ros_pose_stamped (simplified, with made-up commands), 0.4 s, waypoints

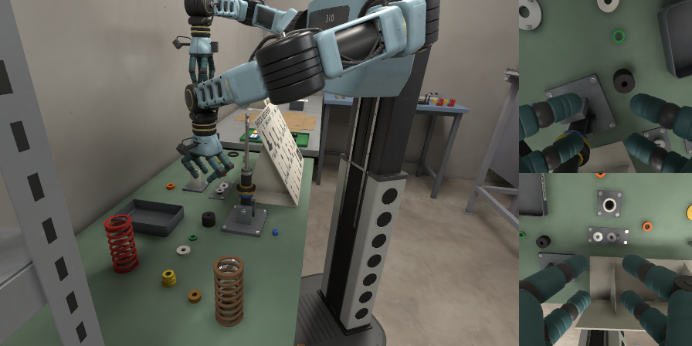R 399 -265 395, 0 1 -100, -43 -90 -1, 28, tips 19 -22 131, 19 22 131, -19 22 131, -19 -22 131. L 433 16 172, -2 0 -100, 65 -76 -1, 33, tips 19 25 109, 19 -24 109, -19 -25 110, -19 24 109. Base. Camera 522 731 511, -29 -87 -40, -95 30 3
right_pose: {position: {x: 0.3993, y: -0.2645, z: 0.3952}, orientation: {x: -0.976, y: 0.218, z: 0.001, w: 0.003}}
right_gripper: {position: 0.0281}
right_thumb: {thumb_x: 0.0187, thumb_y: -0.0222, thumb_z: 0.1313}
right_index: {index_x: 0.0186, index_y: 0.0220, index_z: 0.1311}
right_middle: {middle_x: -0.0186, middle_y: 0.0220, middle_z: 0.1311}
right_ring: {ring_x: -0.0186, ring_y: -0.0218, ring_z: 0.1311}
left_pose: {position: {x: 0.4330, y: 0.0159, z: 0.1717}, orientation: {x: -0.939, y: -0.344, z: 0.010, w: 0.002}}
left_gripper: {position: 0.0328}
left_thumb: {thumb_x: 0.0186, thumb_y: 0.0247, thumb_z: 0.1089}
left_index: {index_x: 0.0186, index_y: -0.0243, index_z: 0.1091}
left_middle: {middle_x: -0.0186, middle_y: -0.0252, middle_z: 0.1096}
left_ring: {ring_x: -0.0186, ring_y: 0.0243, ring_z: 0.1091}
base: {forward: 0.0000, left: 0.0000, turn_left: 0.000}

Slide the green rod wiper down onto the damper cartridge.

right_pose: {position: {x: 0.3990, y: -0.2647, z: 0.3291}, orientation: {x: -0.976, y: 0.218, z: 0.001, w: 0.003}}
right_gripper: {position: 0.0280}
right_thumb: {thumb_x: 0.0187, thumb_y: -0.0224, thumb_z: 0.1313}
right_index: {index_x: 0.0186, index_y: 0.0220, index_z: 0.1313}
right_middle: {middle_x: -0.0186, middle_y: 0.0220, middle_z: 0.1312}
right_ring: {ring_x: -0.0186, ring_y: -0.0218, ring_z: 0.1312}
left_pose: {position: {x: 0.4380, y: 0.0180, z: 0.0851}, orientation: {x: -0.939, y: -0.344, z: -0.001, w: 0.002}}
left_gripper: {position: 0.0327}
left_thumb: {thumb_x: 0.0186, thumb_y: 0.0251, thumb_z: 0.1089}
left_index: {index_x: 0.0186, index_y: -0.0244, index_z: 0.1089}
left_middle: {middle_x: -0.0186, middle_y: -0.0252, middle_z: 0.1095}
left_ring: {ring_x: -0.0186, ring_y: 0.0251, ring_z: 0.1089}
base: {forward: 0.0001, left: -0.0002, turn_left: 0.000}
